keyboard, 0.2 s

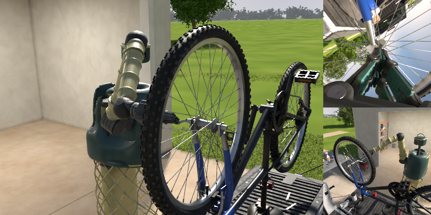R 30 344 1166, 81 2 -59, 40 -76 52, 0. Camera 1037, -1 25 97, 100 2 0

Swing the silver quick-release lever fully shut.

> d3 f2 w1 k1 e1 l1
